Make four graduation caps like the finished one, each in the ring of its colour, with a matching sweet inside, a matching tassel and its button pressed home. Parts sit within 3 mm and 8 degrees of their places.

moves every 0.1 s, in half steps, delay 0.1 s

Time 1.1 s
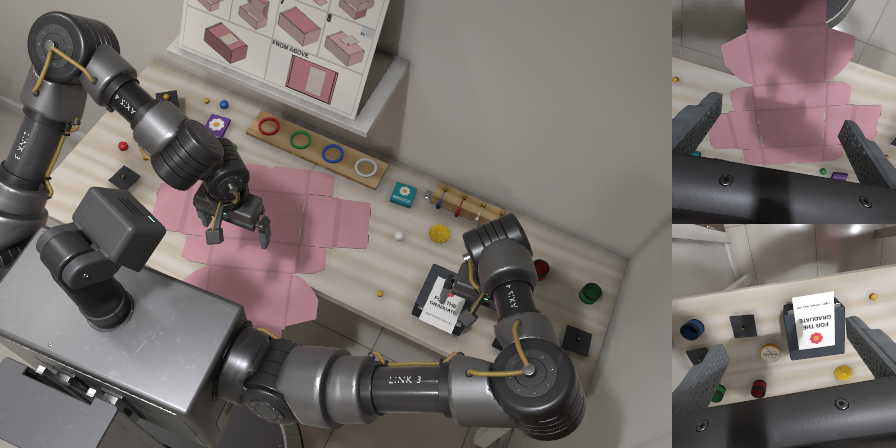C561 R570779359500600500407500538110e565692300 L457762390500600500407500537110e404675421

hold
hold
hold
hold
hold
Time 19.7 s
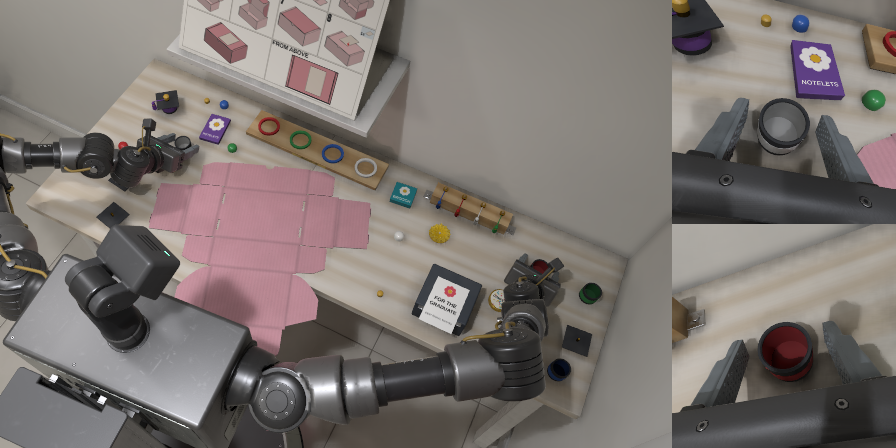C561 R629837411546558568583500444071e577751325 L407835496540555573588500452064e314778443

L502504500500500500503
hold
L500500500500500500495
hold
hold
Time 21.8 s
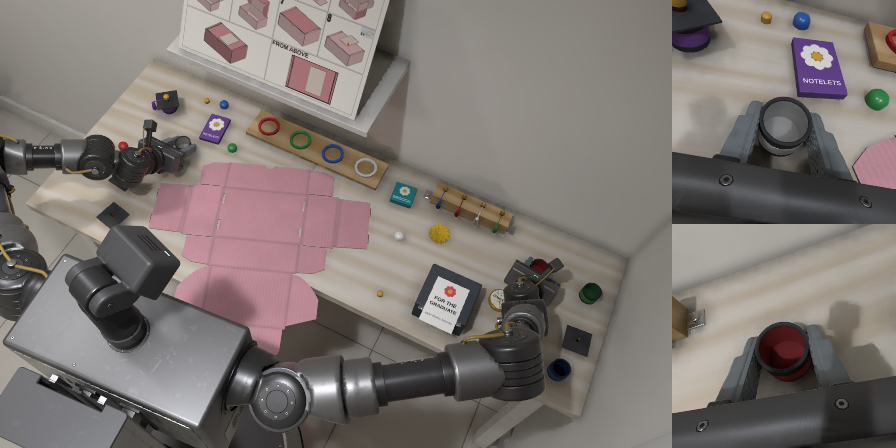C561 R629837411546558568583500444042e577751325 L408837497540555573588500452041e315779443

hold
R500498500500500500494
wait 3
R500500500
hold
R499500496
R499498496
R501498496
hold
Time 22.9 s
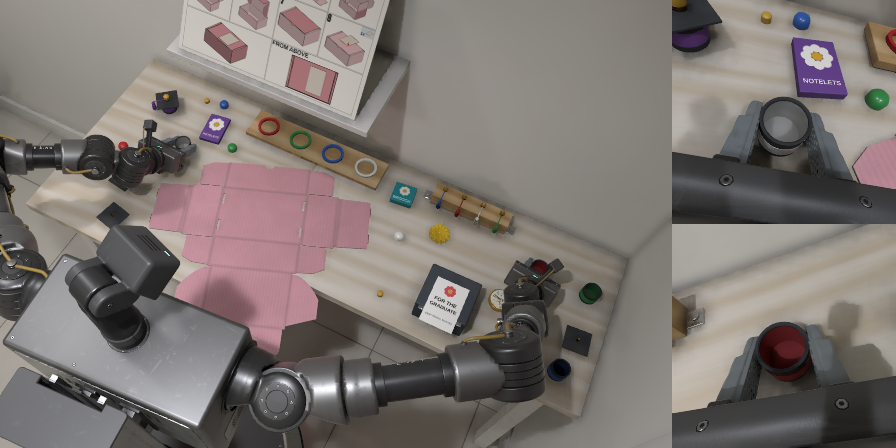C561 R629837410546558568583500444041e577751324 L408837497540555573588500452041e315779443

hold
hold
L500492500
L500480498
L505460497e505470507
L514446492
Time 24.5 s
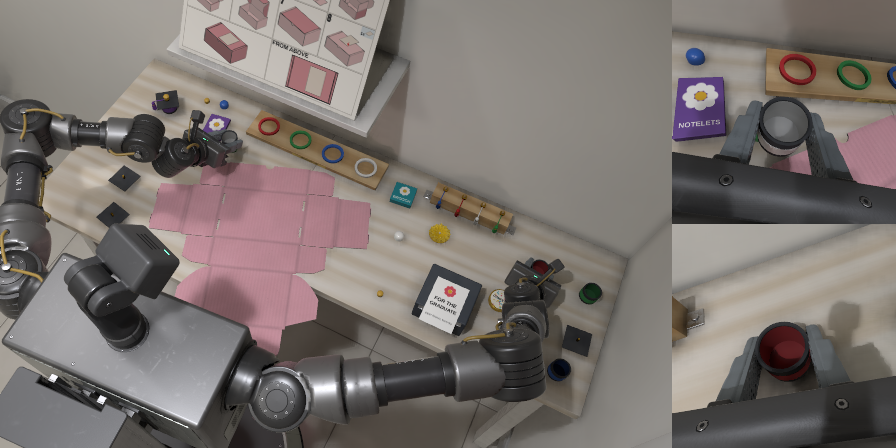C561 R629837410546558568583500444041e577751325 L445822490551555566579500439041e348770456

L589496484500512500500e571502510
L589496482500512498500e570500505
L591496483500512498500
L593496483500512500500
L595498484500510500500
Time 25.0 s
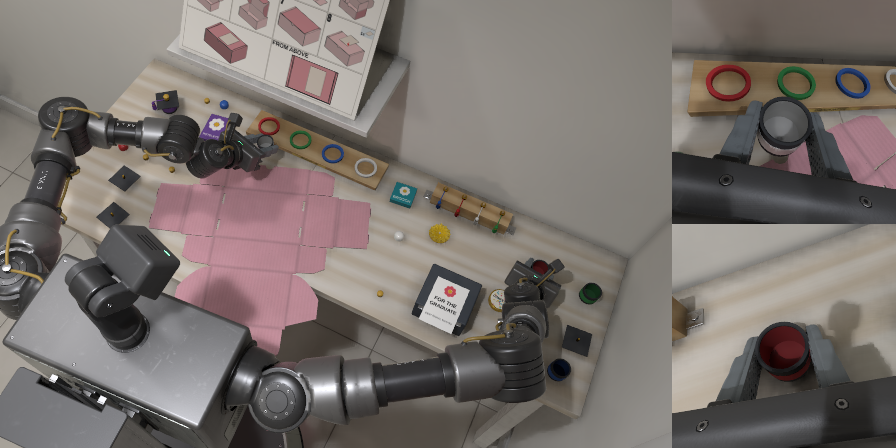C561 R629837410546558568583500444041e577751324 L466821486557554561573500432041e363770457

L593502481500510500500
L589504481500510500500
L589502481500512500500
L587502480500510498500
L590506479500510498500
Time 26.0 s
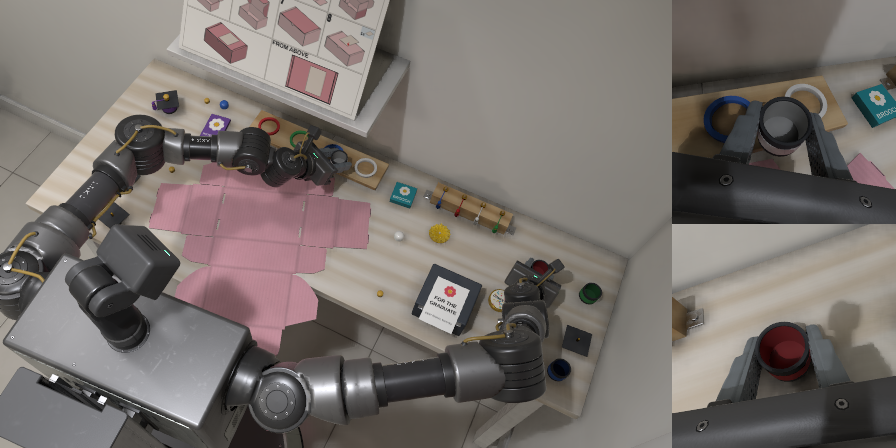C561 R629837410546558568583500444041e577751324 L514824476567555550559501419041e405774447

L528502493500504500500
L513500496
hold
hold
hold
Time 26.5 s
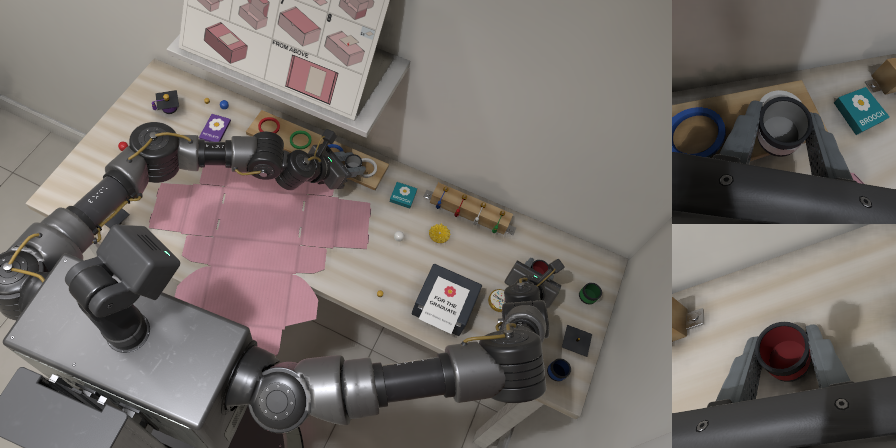C561 R629837410546558568583500444041e577751324 L519825475569555548557500418041e409775445

L502500502
L506500503
L511502506
L515504509
L518506512
L522508514
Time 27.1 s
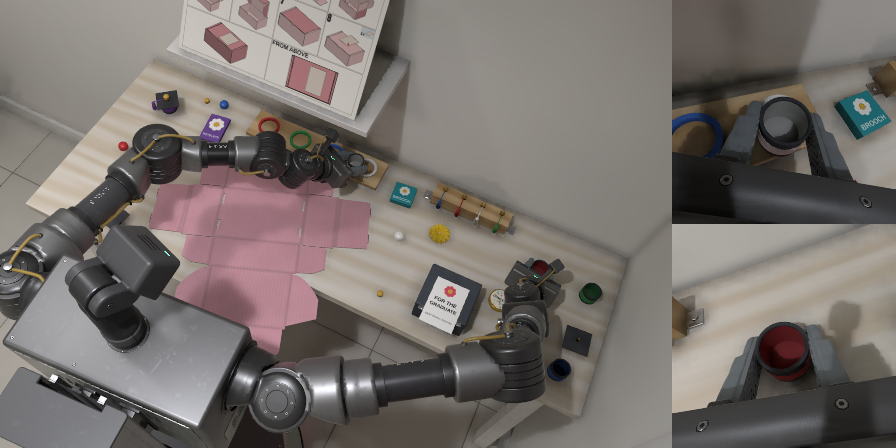C561 R629837410546558568583500444041e577751324 L521825476569555548557500418041e411775443

L523510517
L521512516500500498500
L518512514
L512512510
L507510503
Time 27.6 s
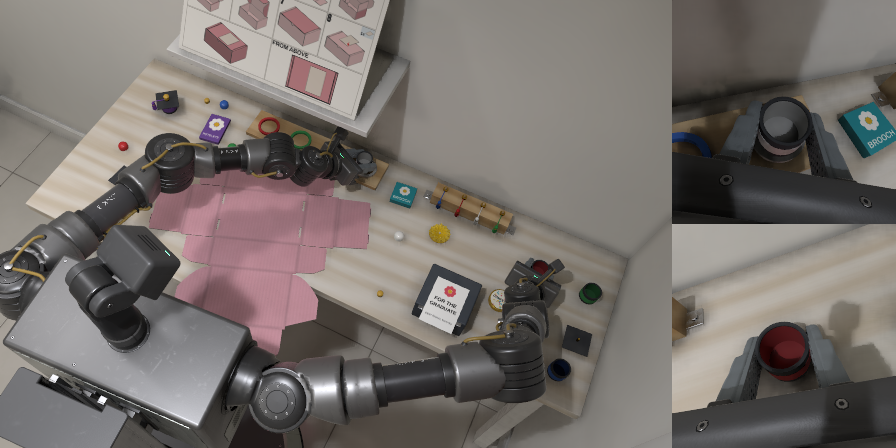C561 R629837410546558568583500444041e577751324 L527828480569554548557500418041e417777439

L504508503
hold
hold
hold
hold
L500500498
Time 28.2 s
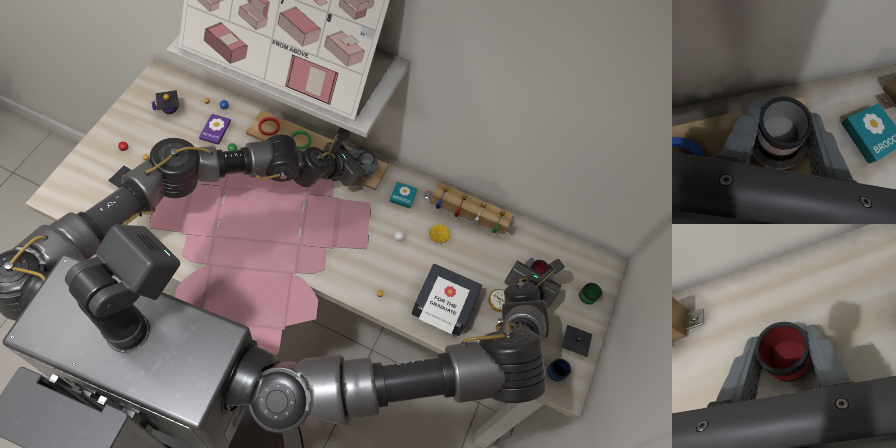C561 R629837410546558568583500444041e577751324 L528830481569554548557500418041e419778437

L500502498
L498504498
L498504500
L498504500
L500504500
L500504500
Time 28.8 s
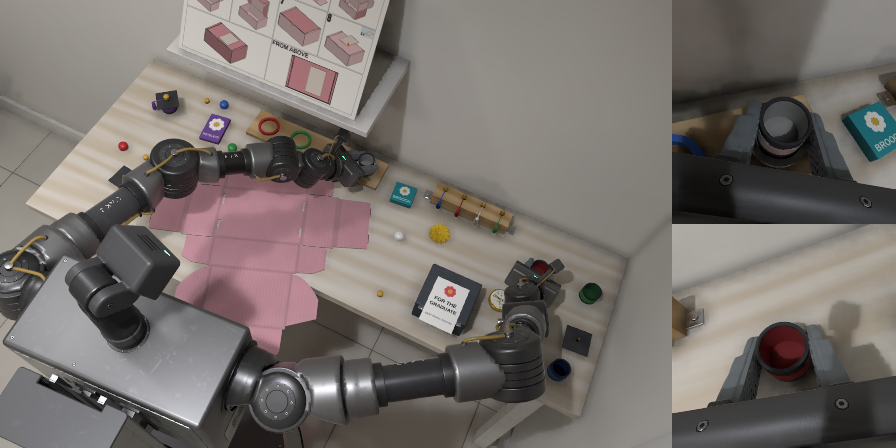C561 R629837410546558568583500444041e577751324 L528831481569554548557500418041e419779437

L500506500
L498506500
L500506500
L500506500
hold
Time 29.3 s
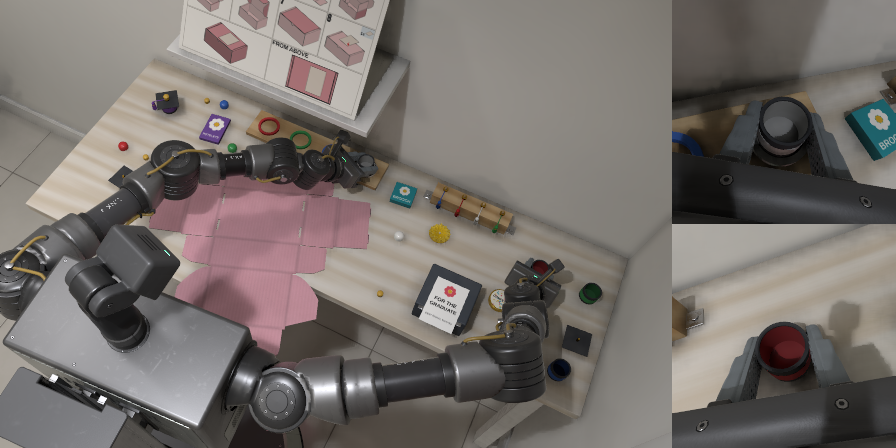C561 R629837410546558568583500444041e577751324 L528833481569554548557500418041e419780437

L500506500
L500500500
hold
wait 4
L500500500500500500516
hold
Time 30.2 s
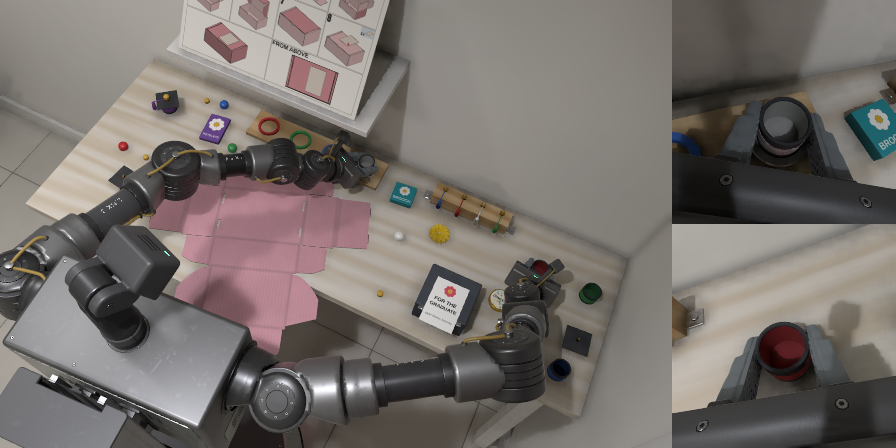C561 R629837410546558568583500444041e577751324 L528833481569554548557500418041e419780437

hold
hold
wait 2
L496490497
L491480492
L480462488
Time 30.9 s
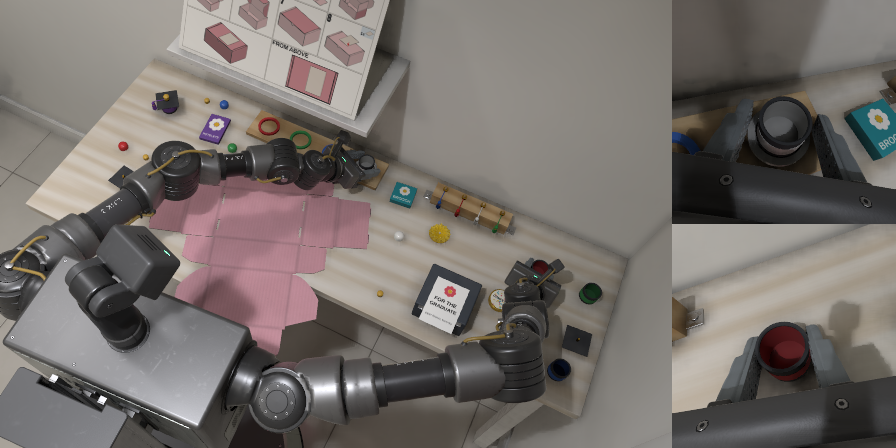C561 R629837410546558568583500444041e577751324 L528832480569554548557500418057e419780437

L464452485
L439452486500496502500
L418464490498492502500
L405474494498490502500
L403480498498488502500
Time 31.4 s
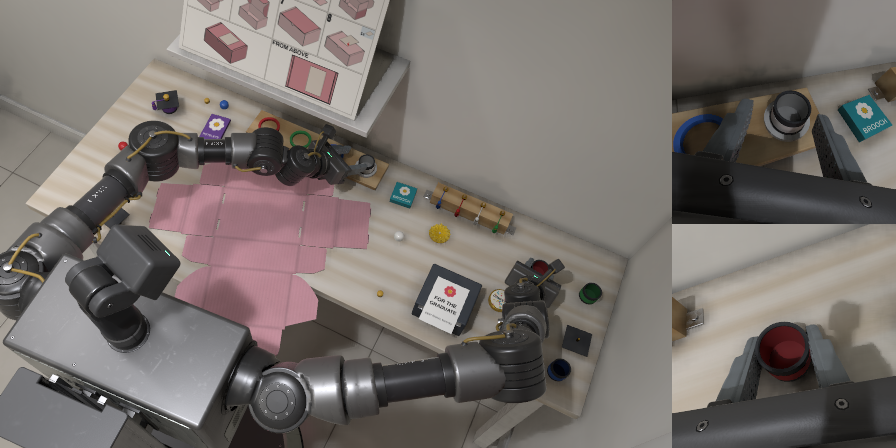C561 R629837410546558568583500444041e577751324 L514822477567555550560500420057e402773448

L404484502500488502500
L401486505498488502500
L401490507497488504500
L401492507497488504503
L401494505498490502500
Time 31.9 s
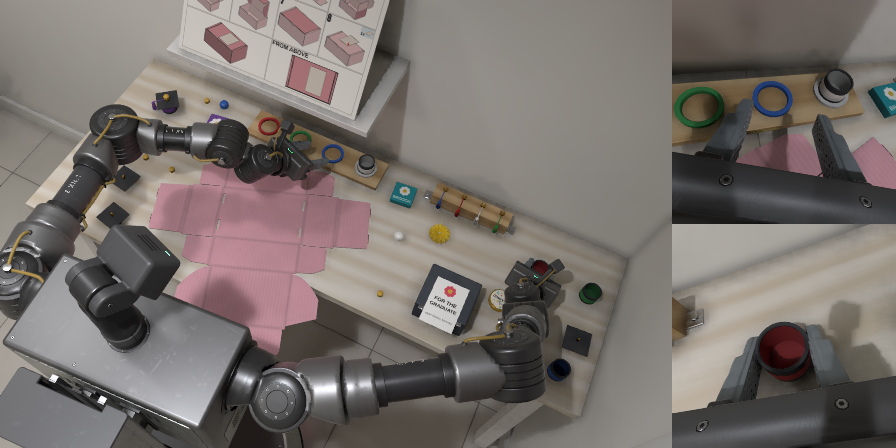C561 R629837410546558568583500444041e577751324 L489818478561556556568500427057e383771455

L399498507498490502500
L397502509497490504500e423490510
L398504509497492504494e421488507
L400502509498492502500
L400504511498492502497
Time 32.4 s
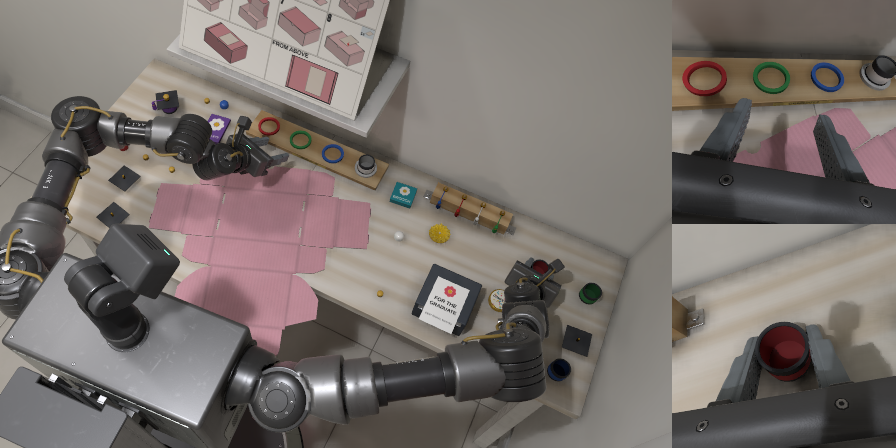C561 R629837410546558568583500444041e577751324 L464817480555558560573500432054e362769457

L400502513498492502500
L398506511497494504500
L402506512497494504500
L404506512497494504500
L402506514498494502500e405496476
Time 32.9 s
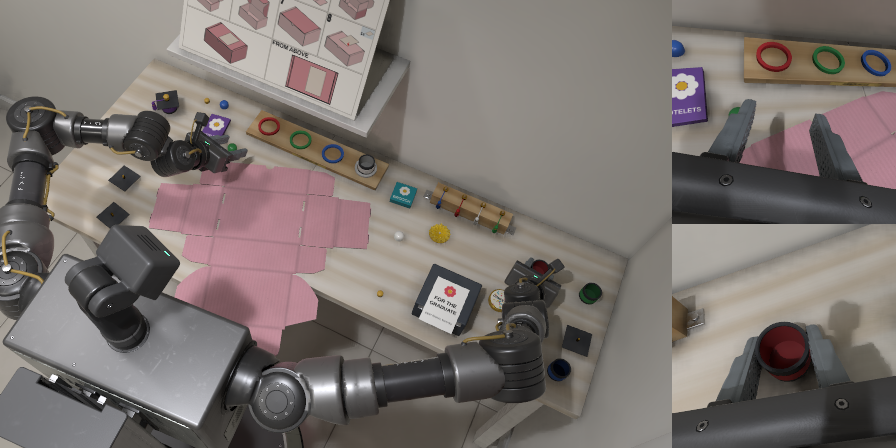C561 R629837410546558568583500444041e577751324 L441818482551560562577500436052e344769455

L402506514498494502503
L402506514498494502500
L401504516498494502496
L404506514498494502500
L404506512500494502500
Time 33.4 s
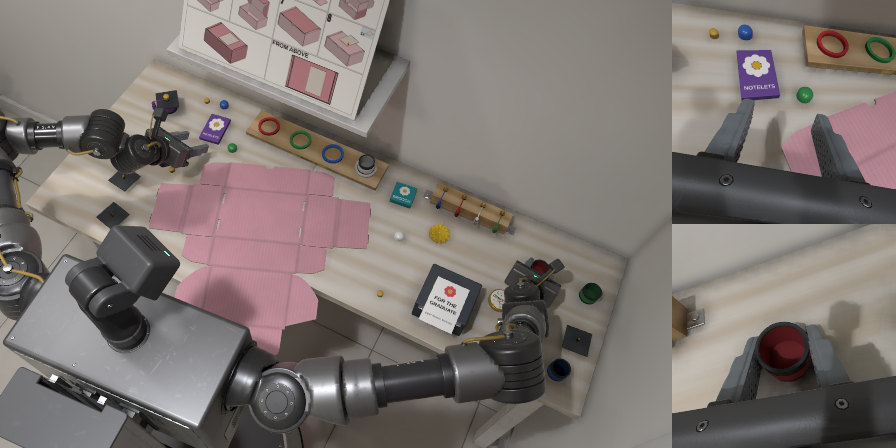C561 R629837410546558568583500444041e577751324 L414820486546562563581500441054e316769445

L404506512500494502500
L404508514498494502500e422494442
L402510514
L400512511498496500500
L398514509498494502503
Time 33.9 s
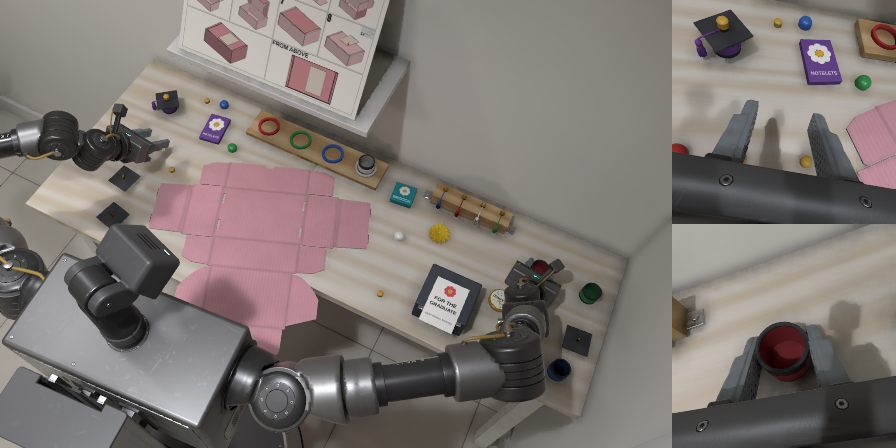C561 R629837410546558568583500444041e577751325 L389822490543563564583500445048e295769429

L402510510500494502500
L413510508500496500495
L427510506500496500500
L448508504
L469506504
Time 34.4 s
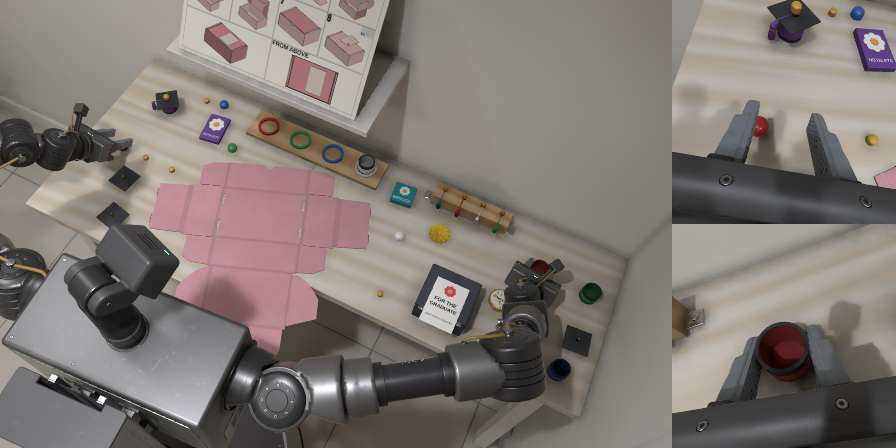C561 R629837410546558568583500444041e577751325 L368824492540564565585500448046e285768417

L485504501
hold
hold
hold
R500490500
R500478500
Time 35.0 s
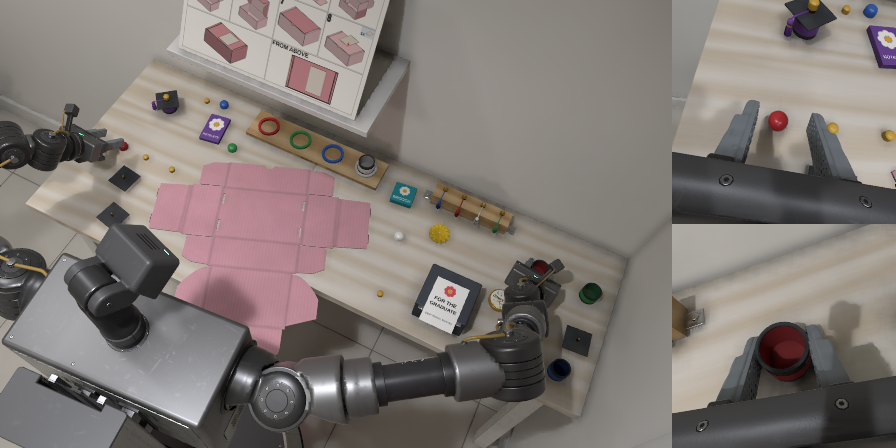C561 R629837410546558568583500444041e577751325 L364825492539564566586500448046e283767414

R500456500
R500438498
R497422493
R494414489
R486410479502498498500
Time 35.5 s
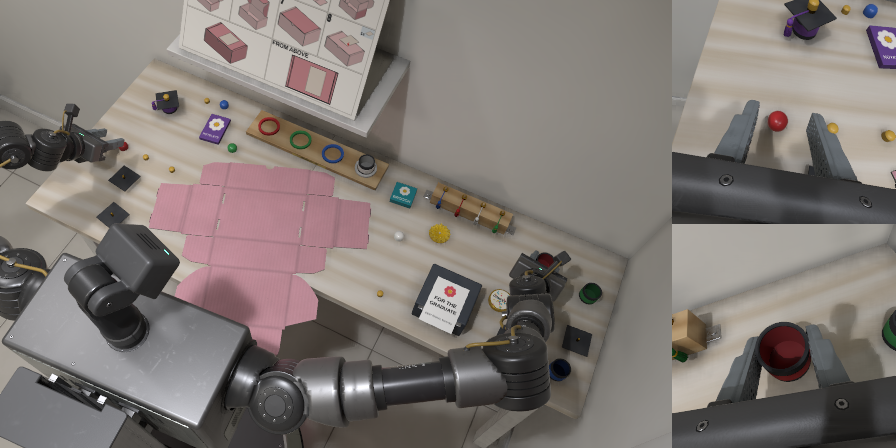C561 R629823409546558568583500444041e576741316 L364825492539564566586500448046e283767414

R479416470502496498500
R476424465502496498500
R480436468502496498500
R485456475502498498500
R489474484
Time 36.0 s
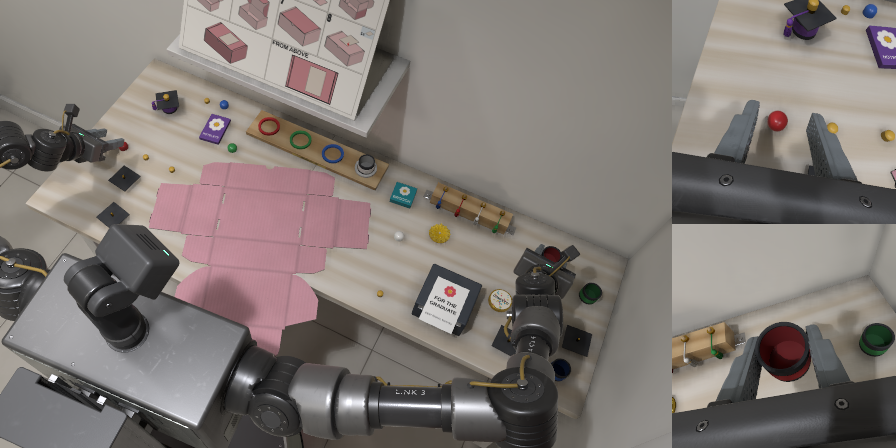C561 R624804403545555570584500446041e574737301 L364825492540564566586500448046e283767414

R495490493500500500500
hold
hold
R500498500
R501498496
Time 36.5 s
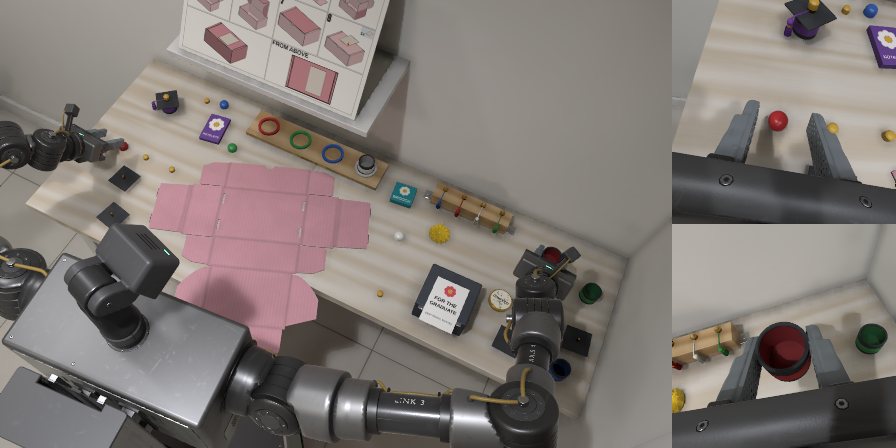C561 R623801401544555571585500447041e573736297 L364825492539564566586500448046e283767414

R503498493
R506498489500502500500
R507496485500504500500
R508496481500506500500
R509496475500506500500
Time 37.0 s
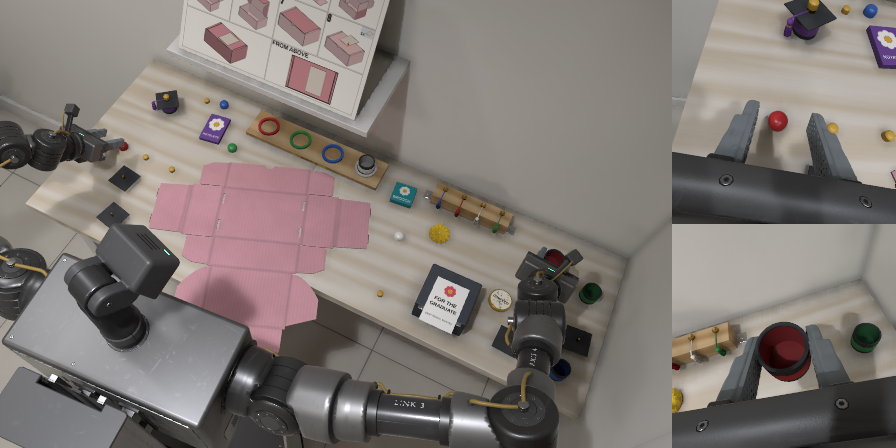C561 R624800398546555570584500445041e572737294 L364825492539564566586500448046e283767414

R512496472500506500500e497512475
R510498471500506500500e495516473
R510500469500506500500e495516473
R508500469500508500500e497514473
R506502471500508500500e497518473
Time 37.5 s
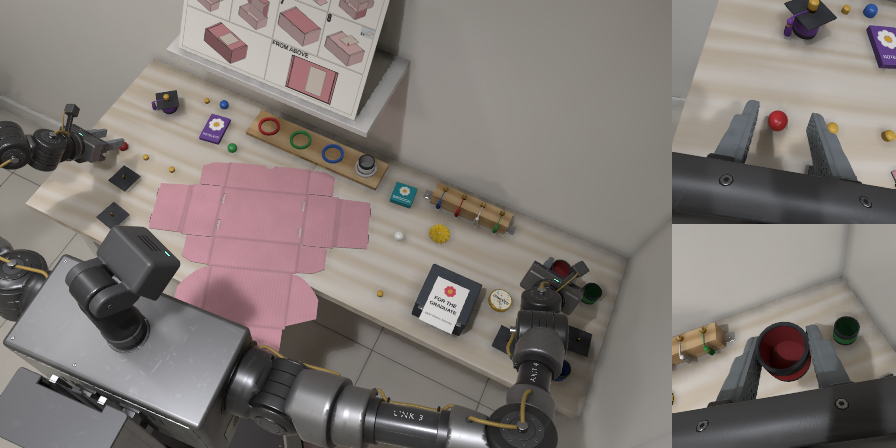C561 R626800391549555568581500441041e571740288 L364825492539564566586500448046e283768414

R503508472500506500500e499524473
R500512478500506500500e499530475
R498510481e498530477
R493514484500504500500e499534482
R489512492e499534482
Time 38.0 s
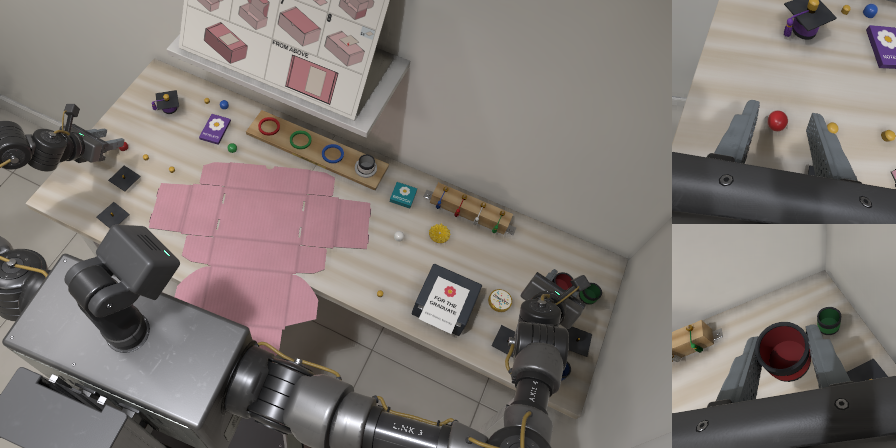C561 R627802385553555565578500437041e571747281 L364825492539564566586500448046e283768414

R484514497e502534488
R481516504e503536494
R478512510e503534496
R475512515498498500500e504536503
R473506521500496500500e505530505
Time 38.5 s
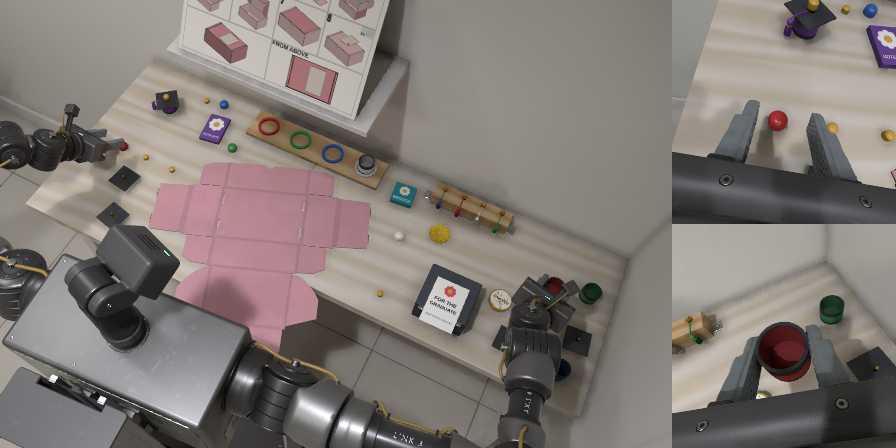C561 R622805385553555565577500436041e571756280 L364825492539564566586500448046e283768414

R470508527500494500500e506530511
R467500532500492500500e508524514 Le502494502
R467502532500492500500e507520518
R467494536500490500500
R465492536500490500500
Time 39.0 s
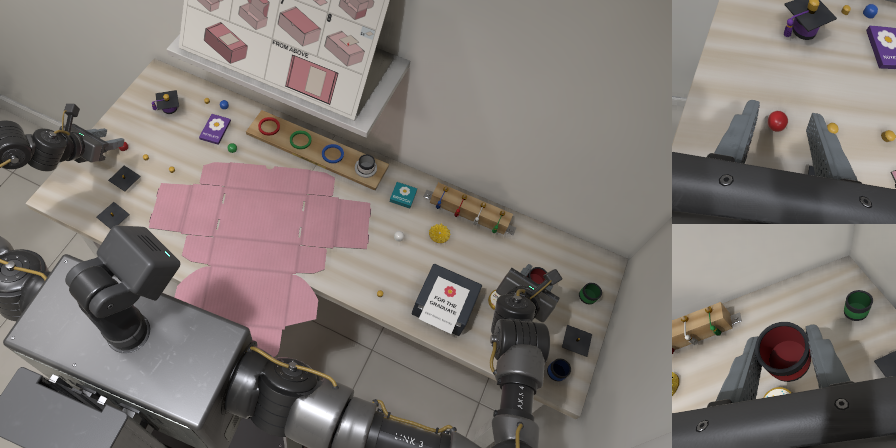C561 R614806393549554568581500441041e573762284 L364825492539564566586500448046e283767415

R467486536500490500500
R469484535500490500500e508508524
R471482533500490500500e506506523
R472480529500492500500e508506524
R474480528500492500500
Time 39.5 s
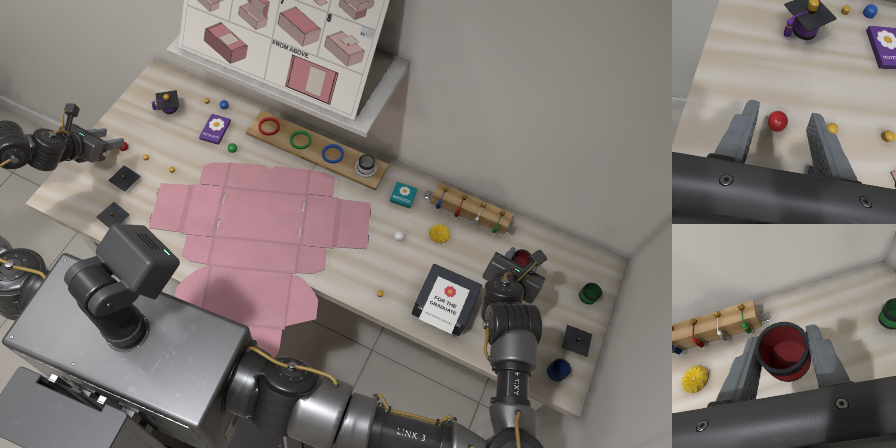C561 R606803402543555572586500448041e575764289 L364825492539564566586500448046e283766415

R477478526500492500500
R479480523500492500500
R482482519500494500500
R485482513500496500500
R488484512500496500500
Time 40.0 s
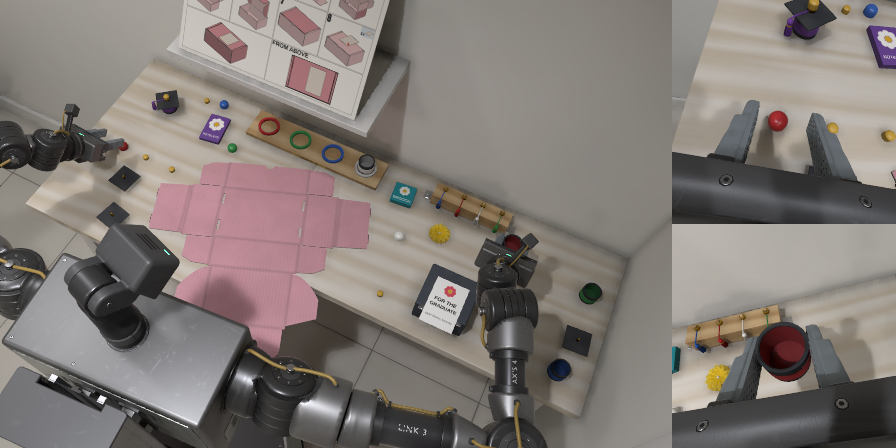C561 R601798407539555574589500454041e576766294 L364825492539564566586500448046e283766415

R490486510500496500500
R492488509
R495492505
R497494504
hold
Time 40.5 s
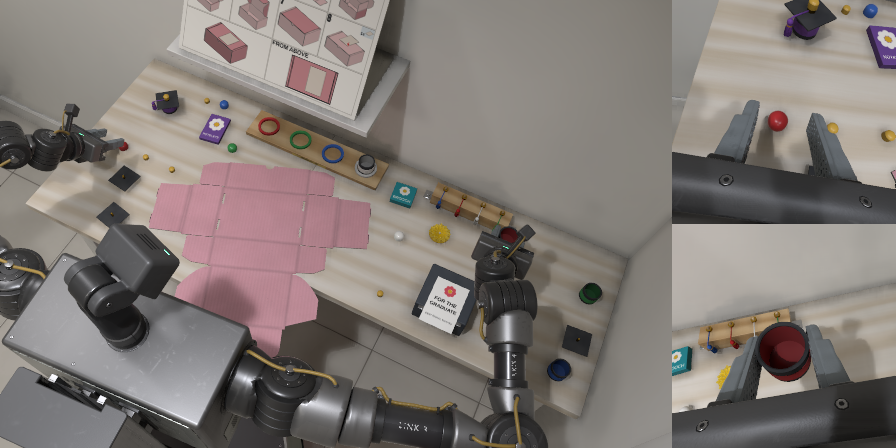C561 R599795410537555575590500456041e576767296 L364825492539564566586500448046e283766415

hold
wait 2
R500500500500498500500
Re501488496
hold
Re499482496 Le500498502
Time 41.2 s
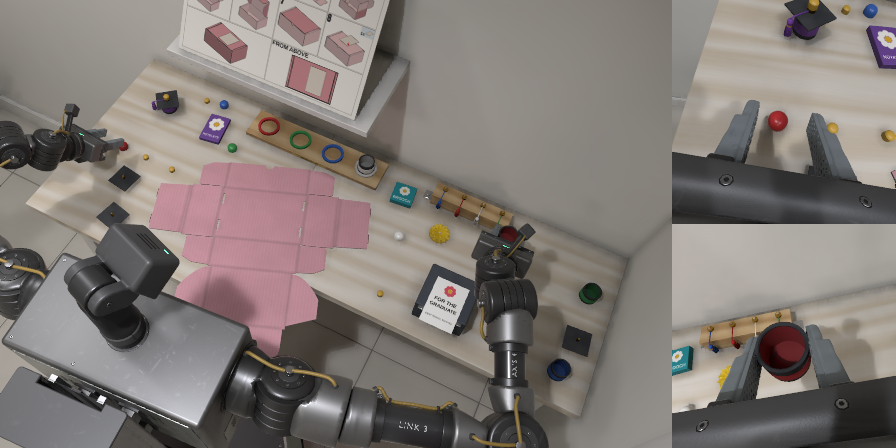C561 R599794410537555575590500456041e576766296 L364825492539564566586500448046e283766415

hold
Re499484496 Le500500502
hold
hold
hold
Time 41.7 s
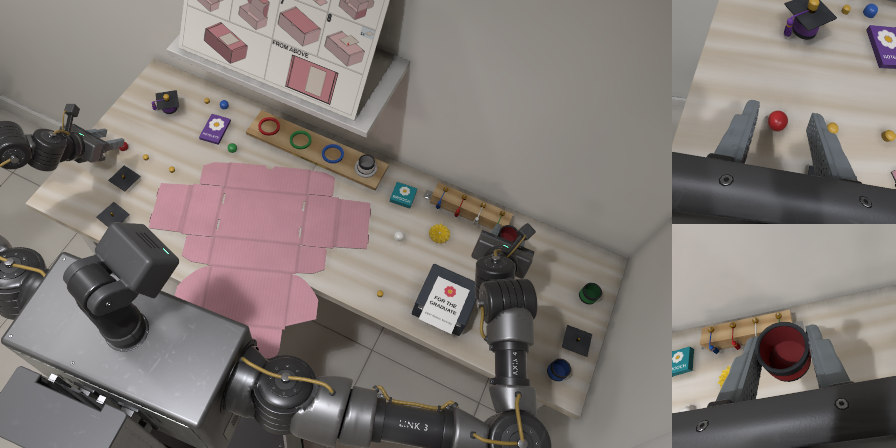C561 R598794410537554575590500456041e576762295 L364825492539564566586500448046e283766415

hold
R491502502
R480506508
R462512519500496500500
R446518528498494502500
R430522535498492502500
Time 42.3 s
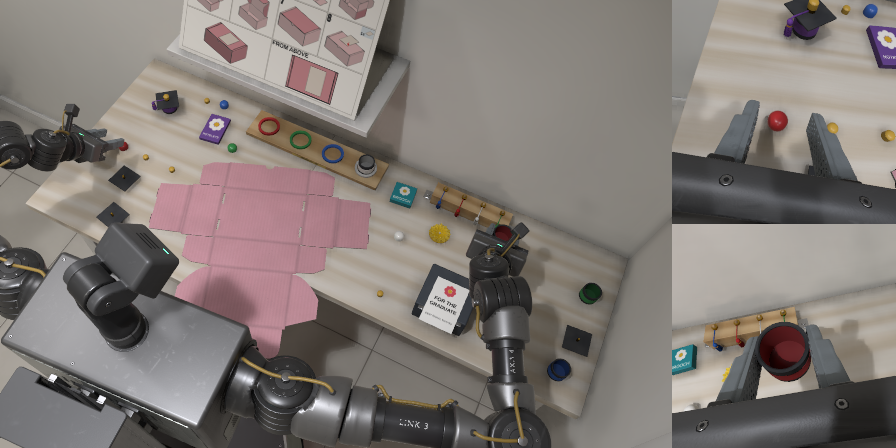C561 R595796411536554576590500457041e577763297 L364825492539564566586500448046e283766415

R423522538498492502500
R421524542498490500500
R421524542498490500500
R420524544500490502500
R420522548500490502500
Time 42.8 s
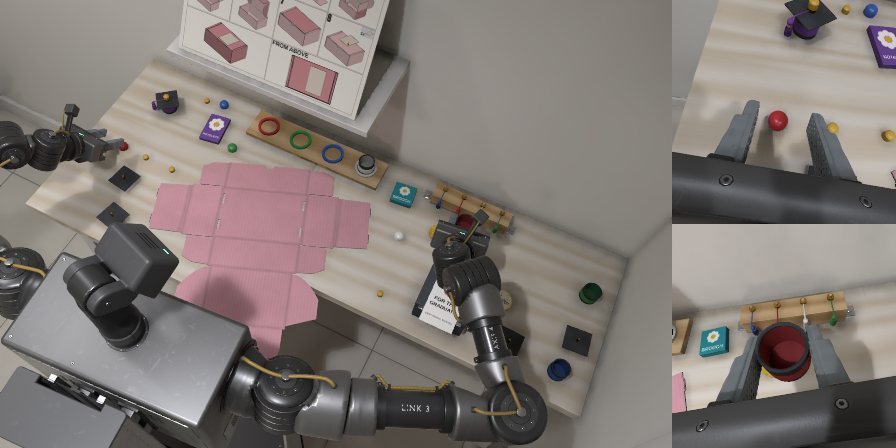C561 R574802423529556577594500465041e578768313 L364825492539564566586500448046e283766415

R419520550498490502500e495512577
R420518548498492500500e493508578
R422516546500492500500e490510575
R420518546500490500500
R422518546500490500500
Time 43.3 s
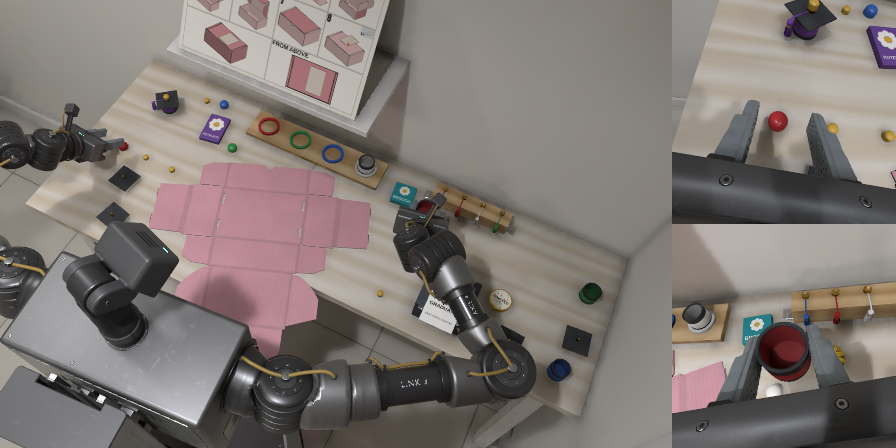C561 R553807435522557579596500472041e576771332 L364825492539564566586500448046e283766415

R420516548500490500500
R420516548500492500500
R420516548500492500500
R419516550500490500500
R419516550500490500500
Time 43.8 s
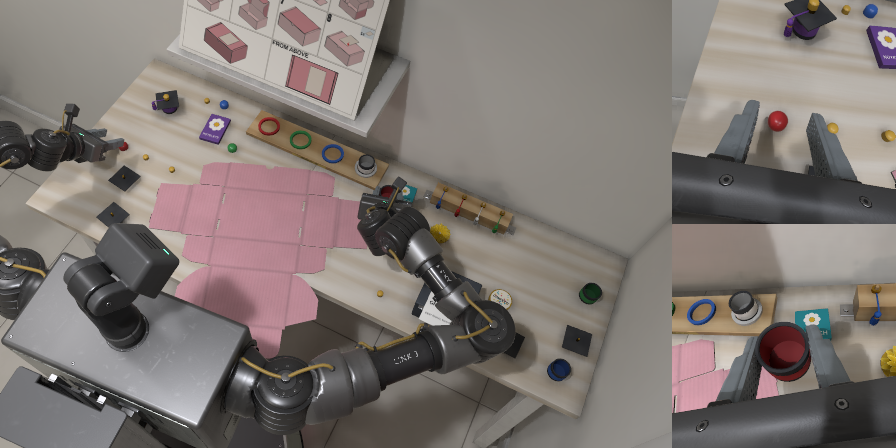C561 R535811446517557580598500480041e571775349 L364825492539564566586500448046e283766415

R419512550500490500500
R421510550500492500500e458504571
R422512554500492500500
R422512554500490500500
R422512554500490500500
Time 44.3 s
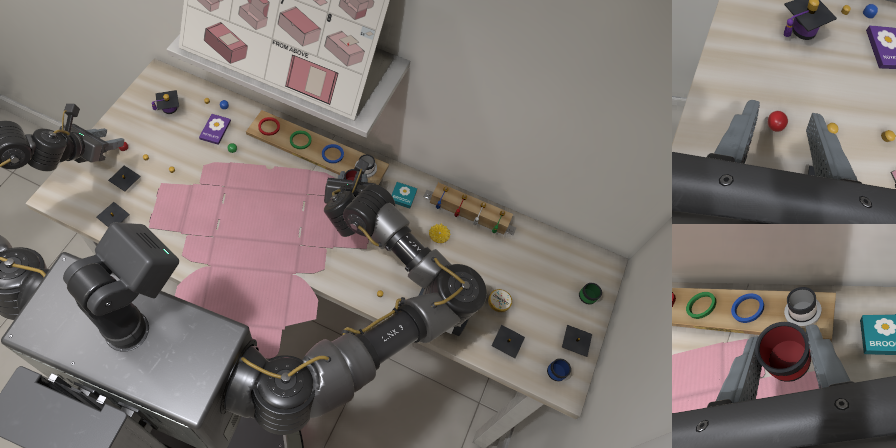C561 R514815460510557581599500488041e560777367 L364825492539564566586500448046e283766415

R424510555500490500500
R424510555500490500500
R427510553502490500500
R426510555502490500500
R426510557500490500500
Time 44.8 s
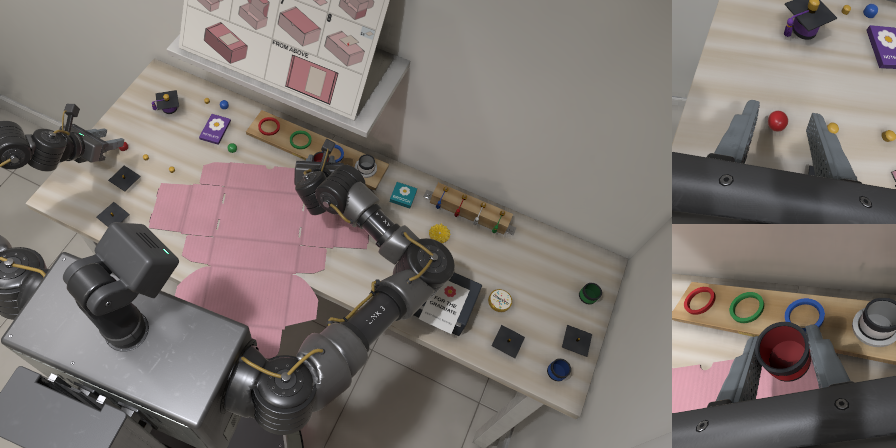C561 R493818475502557582600500497041e544781384 L364825492539564566586500448046e283766415

R426510557500490500500
R426508555502492500500
R428508555502492500500
R431508554500490500500
R435508551500490500500
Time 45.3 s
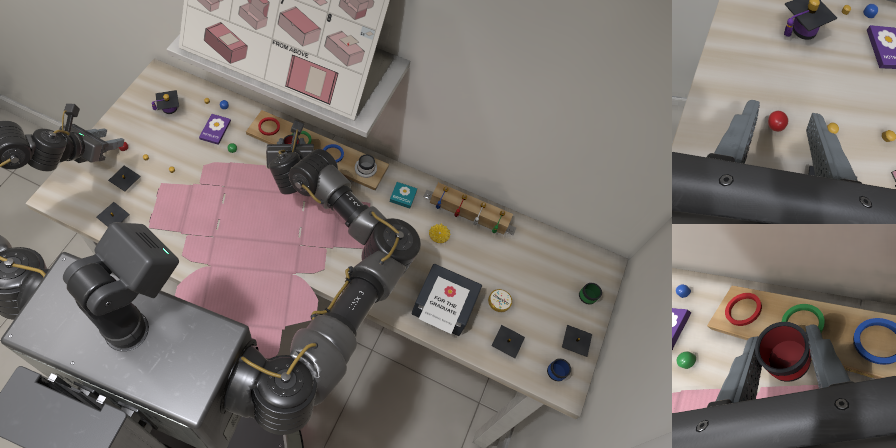C561 R476821489497557582600500504041e531782393 L364825492539564566586500448046e283766415

R442506546502492500500
R459502533
R474502519
R490500508500498502500
hold
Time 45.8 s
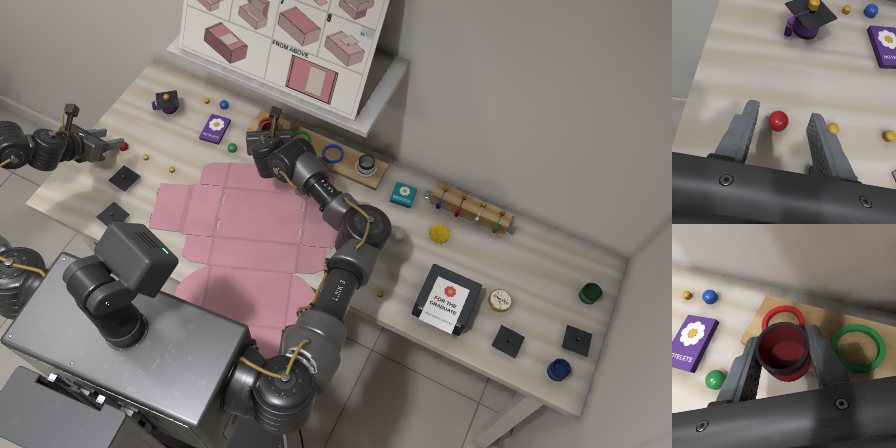C561 R463822499492557582600500510041e518781400 L364825492539564566586500448046e283766415

hold
hold
hold
R499500504
R498502510500500498500
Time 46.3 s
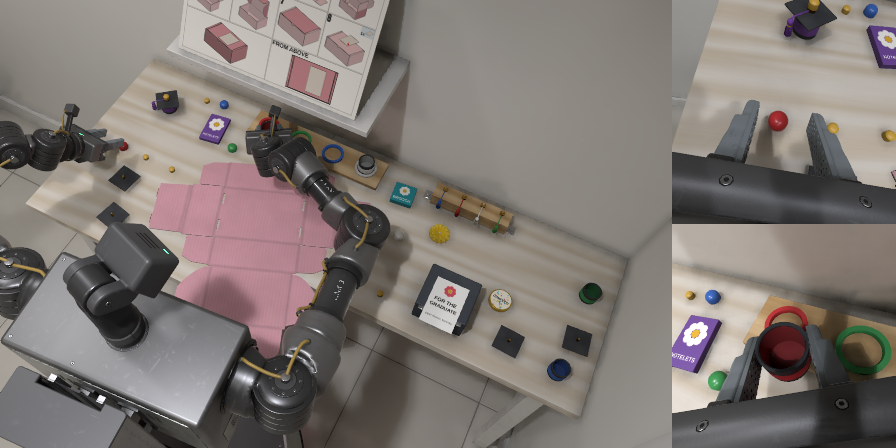C561 R463822499491557581599500511041e518781400 L364825492539564566586500448046e283766415

R496506520
R497510526
R496514532
R495516536
R495518538
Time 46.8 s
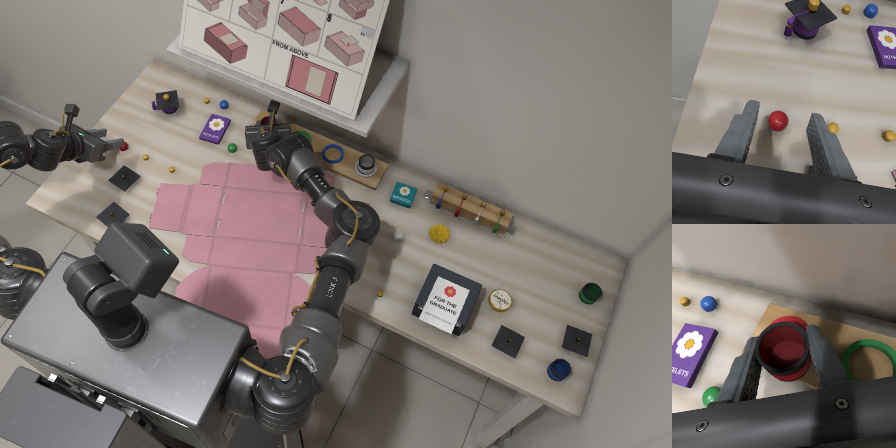C561 R462825506491557581599500511041e513781402 L364825492539564566586500448046e283766415

R495516538
R496516534
R497518526
R499516518
R500510510
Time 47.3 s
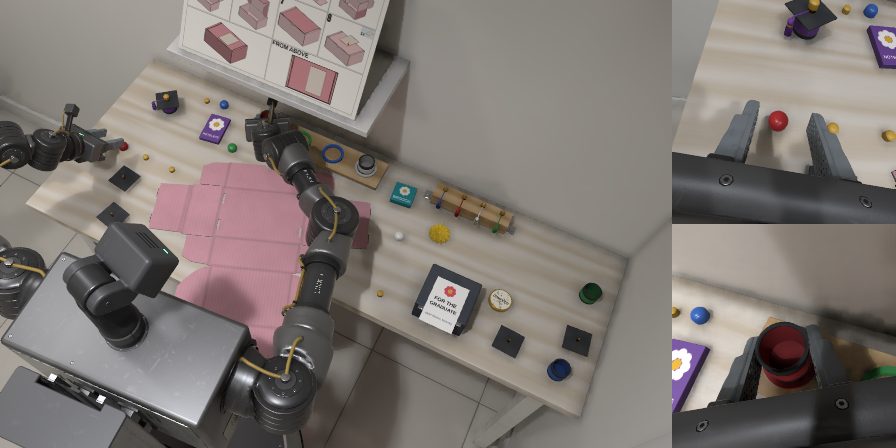C561 R461830514492557581599500511041e502782405 L364825492539564566586500448046e283766415

hold
R500500500
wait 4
R500502498
R500504498
R500506498
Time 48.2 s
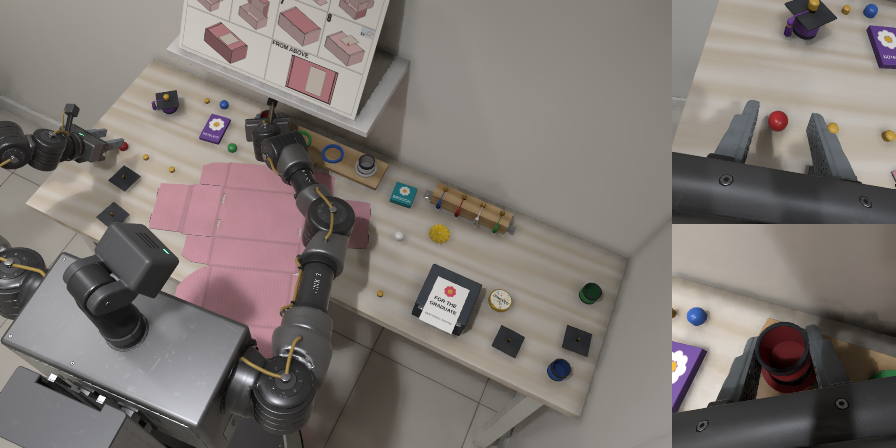C561 R461831515492557582599500511041e501782405 L364825492539564566586500448046e283766415

R500504500
R500504500
R500506500
R500506498
R500506500
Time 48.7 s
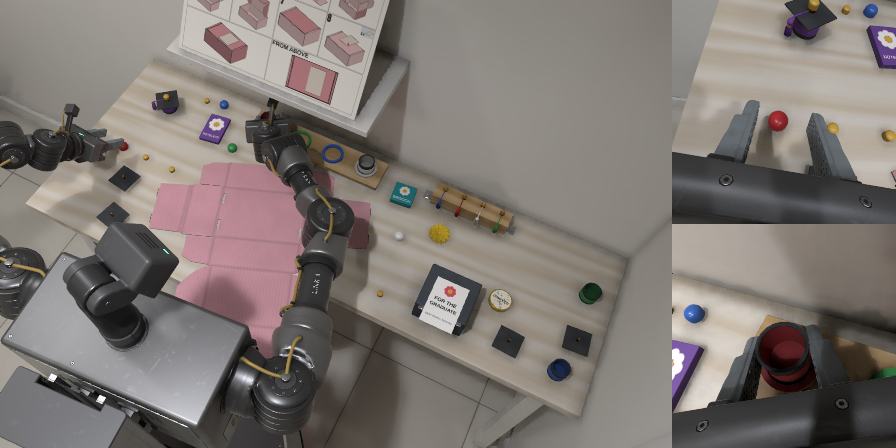C561 R461832515491557581599500511041e501783405 L364825492539564566586500448046e283766415

R502506500
R500506500
R502506498
R502508498
R500500500500500500500
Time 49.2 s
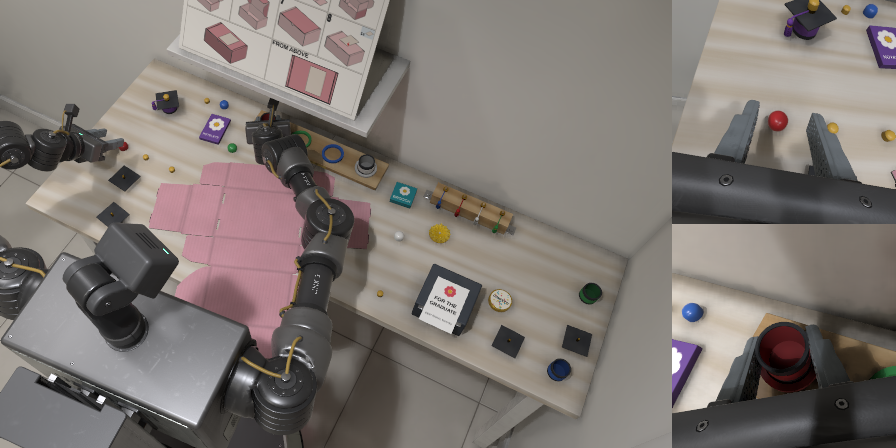C561 R461833515491557582599500511041e501784405 L364825492539564566586500448046e283766415

hold
hold
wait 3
R502500498500500500515
hold
hold
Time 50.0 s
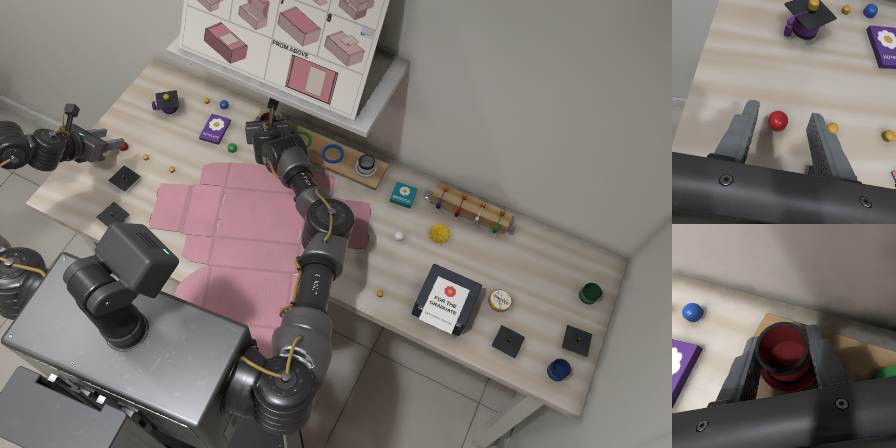C561 R461833515491557582599500511043e501784404 L364825492539564566586500448046e283766415

hold
hold
hold
hold
R499492496
R500482490
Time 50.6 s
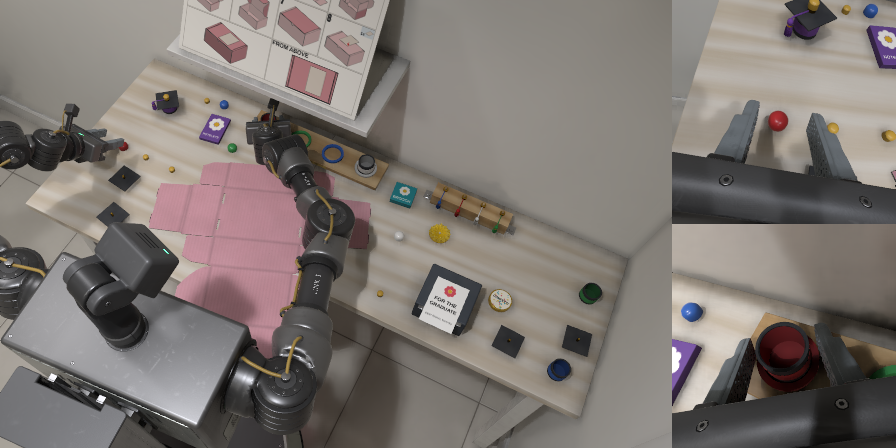C561 R461833515491557582599500511056e501784404 L364825492539564566586500448046e283766415

R502464478
R509452465
R524452448498504502500
R541466433498506502500
R556476429500508500500
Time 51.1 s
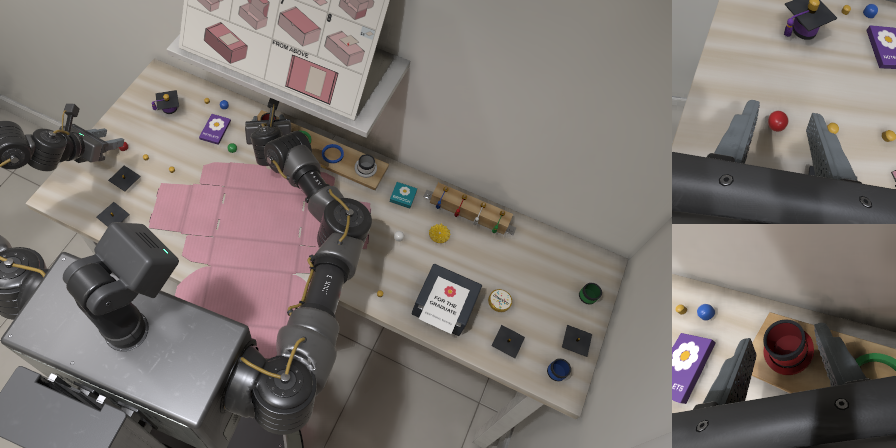C561 R464823506493557582600500509056e516781401 L364825492540564566586500448046e283766415

R564484433500510500500
R568486434498512500500
R570488434498512500500
R572490434500512500500
R572494434500514500500
